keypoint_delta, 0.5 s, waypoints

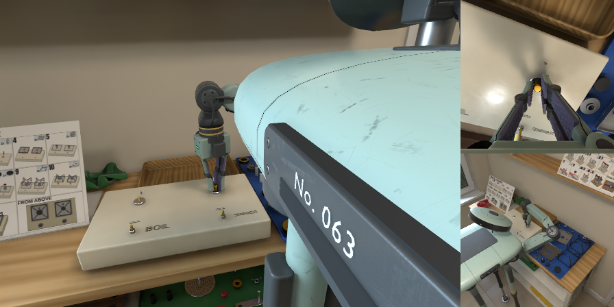R -57 351 619, 0 100 0, 86 0 50, 14. Base. Camera 443, -1 39 92, 100 4 0

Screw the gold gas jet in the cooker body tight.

R500500500505500533496500468 B500500500
